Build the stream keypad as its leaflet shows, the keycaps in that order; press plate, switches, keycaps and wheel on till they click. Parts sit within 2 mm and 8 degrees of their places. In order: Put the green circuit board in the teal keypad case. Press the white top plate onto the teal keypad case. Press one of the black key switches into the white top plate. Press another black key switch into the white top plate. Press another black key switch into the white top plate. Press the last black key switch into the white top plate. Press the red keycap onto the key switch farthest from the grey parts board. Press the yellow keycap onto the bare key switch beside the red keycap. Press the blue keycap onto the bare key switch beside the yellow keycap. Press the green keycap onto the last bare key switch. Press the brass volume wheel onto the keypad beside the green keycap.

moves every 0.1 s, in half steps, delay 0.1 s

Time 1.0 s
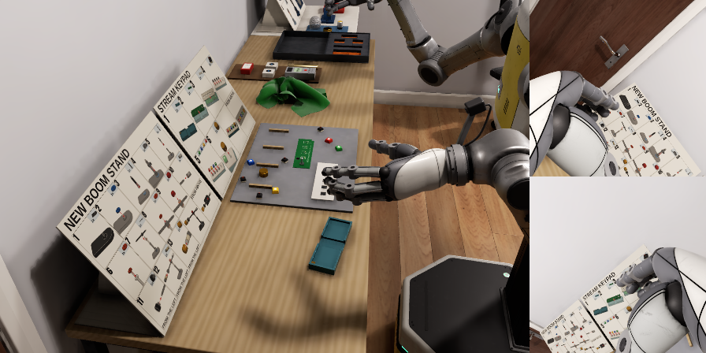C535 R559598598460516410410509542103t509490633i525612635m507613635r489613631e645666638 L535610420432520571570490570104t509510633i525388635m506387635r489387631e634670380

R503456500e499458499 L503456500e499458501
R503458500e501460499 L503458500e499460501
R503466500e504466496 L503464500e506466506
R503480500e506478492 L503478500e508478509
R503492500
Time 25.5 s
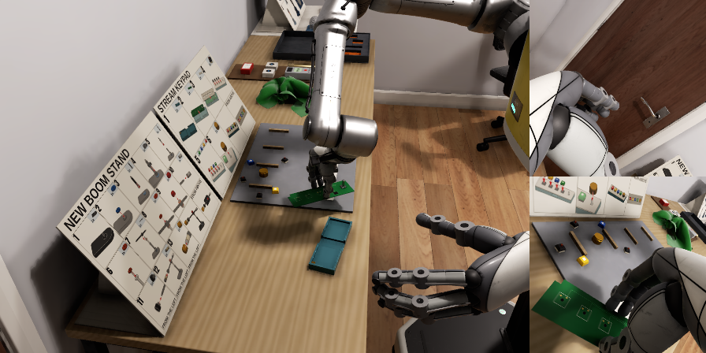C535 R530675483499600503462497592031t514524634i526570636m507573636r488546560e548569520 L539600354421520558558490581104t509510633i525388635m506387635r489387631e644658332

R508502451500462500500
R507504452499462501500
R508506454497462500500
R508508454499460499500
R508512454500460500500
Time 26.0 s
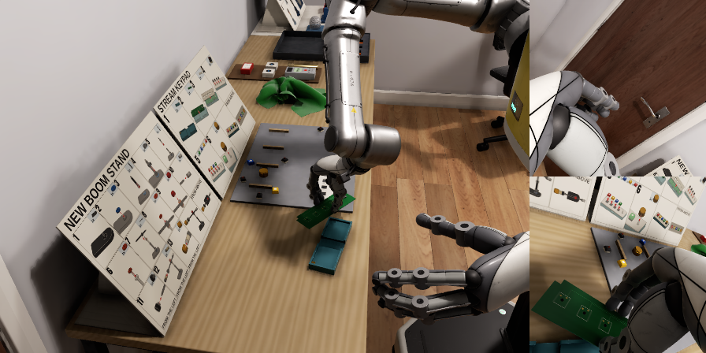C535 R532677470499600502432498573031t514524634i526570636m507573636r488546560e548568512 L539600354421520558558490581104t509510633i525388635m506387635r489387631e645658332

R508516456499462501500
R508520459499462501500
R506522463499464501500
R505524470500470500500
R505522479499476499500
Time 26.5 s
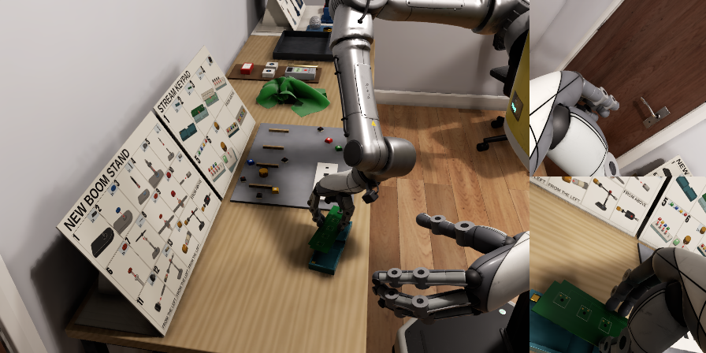C535 R533682459498600502412497547031t514524634i526570636m507573636r488546560e548571504 L539600354421520558558490581104t509510633i525388635m506387635r489387631e645657332

R505520487497484500500
R503518494499492501500
R501512499
hold
hold
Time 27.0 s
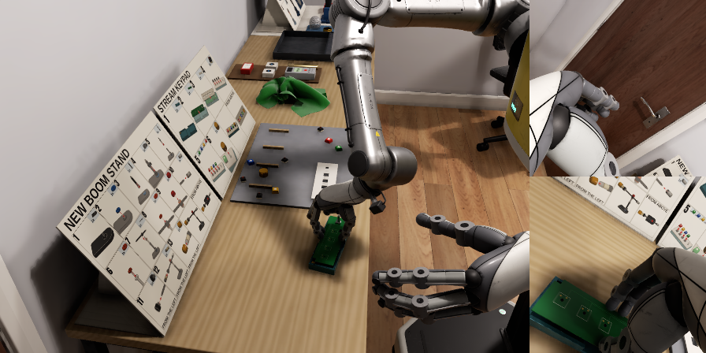C535 R533687457498600501408498540031t514524634i526570636m507573636r488546560e548574503 L539600354421520558558490581104t509510633i525388635m506387635r489387631e645657332

hold
R504500504
R503504506499498499500
R503508506
R501508504
R503506503
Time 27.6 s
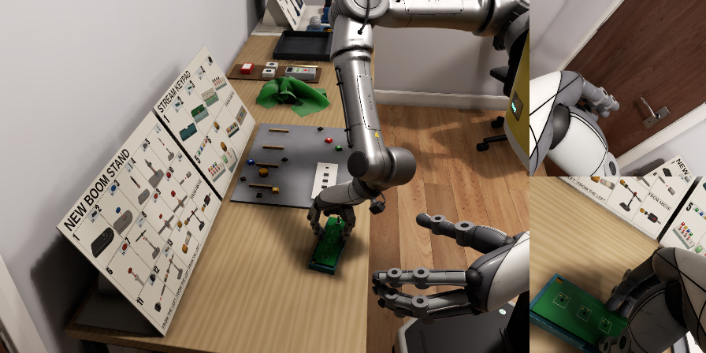C535 R533688457499600501408499539031t514524634i526570636m507573636r488546560e548574504 L539600354421520558558490581104t509510633i525388635m506387635r489387631e645658332

hold
R501500501
hold
hold
hold
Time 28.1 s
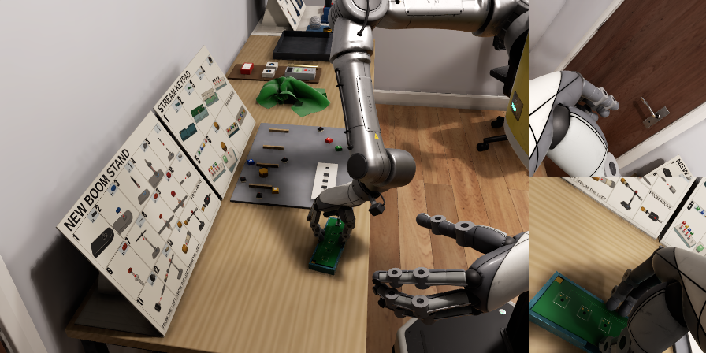C535 R533689457499600501408499540031t514524634i526570636m507573636r488546560e548575504 L539600354421520558558490581104t509510633i525388635m506387635r489387631e645658332

R503498503500502500500
hold
R501500501
R501502501
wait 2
Rt501510498i499496499m500497498r500500501
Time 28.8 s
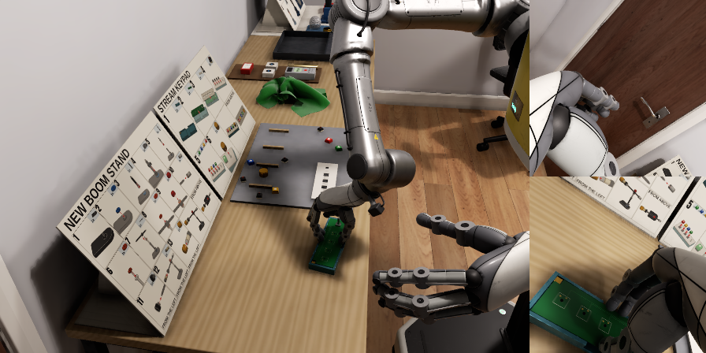C535 R533689458499600501409498540031t514524634i526570636m507573636r488546560e548575504 L539600354421520558558490581104t509510633i525388635m506387635r489387631e645657332

Rt500504499i500502500m500502499r501499505
Rt499498500i500510500m500507500r501498509
R501498501t499495500i500512500m500508501r500500508
Rt499494500m500508501r500499506
Rm500507501
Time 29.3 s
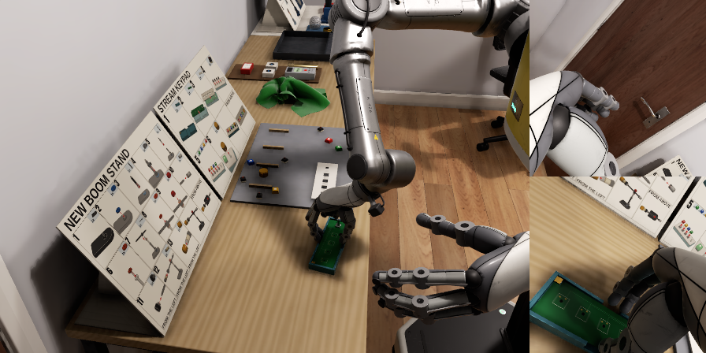C535 R533689458499600501409498540042t514522634i526580636m507580635r489545569e548575504 L539600354421520558558490581104t509510633i525388635m506387635r489387631e645658332

Rm500502500
Rm500499500r500499501
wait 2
R503496503
R503492503
R501486501
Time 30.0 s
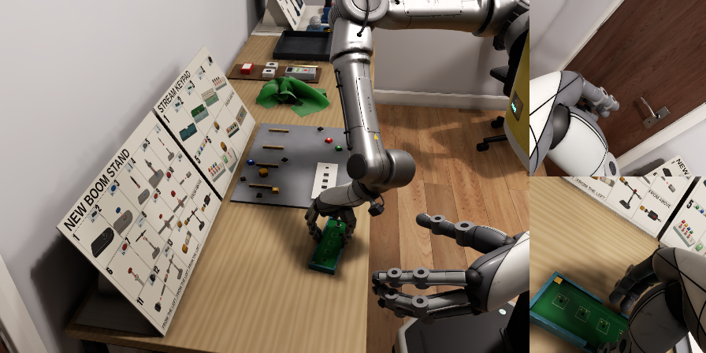C535 R533689458499600501409499540047t513519634i526582636m507582636r489543571e548575504 L539600354421520558558490581104t509510633i525388635m506387635r489387631e645658332

R503482500
R503478500
R501478501
R501482501
R501488501
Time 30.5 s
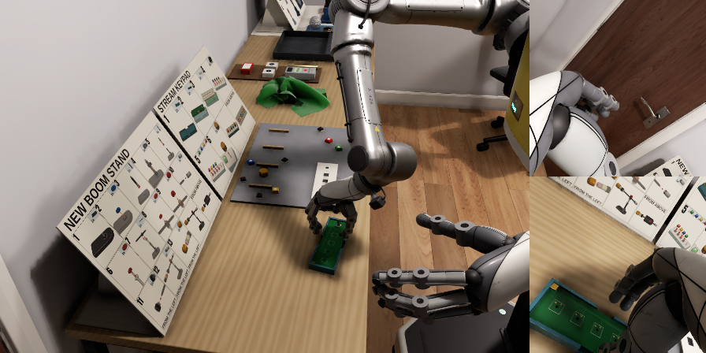C535 R533684458499600501409498540047t513519634i526582636m507582636r489543571e548572505 L539600354421520558558490581104t509510633i525388635m506387635r489387631e645658332

hold
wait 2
Ri500501500m500499499
Rt499493501i498509501m499489494
Rt497483501i495519501m498475478
Rt496476500i494522500m499469459
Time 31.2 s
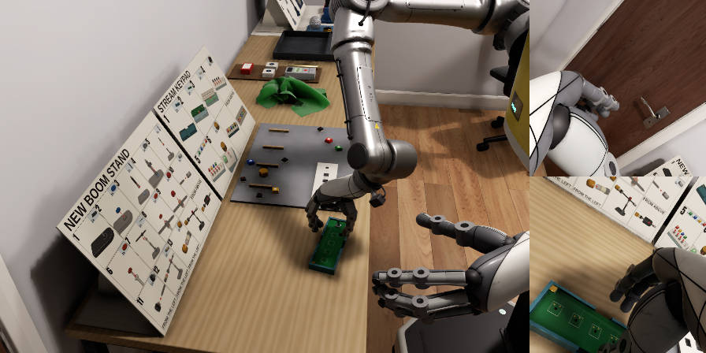C535 R533683458499600501409499540052t512512635i523592637m506569627r489543571e548571505 L539600354421520558558490581104t509510633i525388635m506387635r489387631e645658332

Rt497478498i494518498m501479455
Ri495512498m501491470
Rm501499488
Rm500499496
Rm500500498
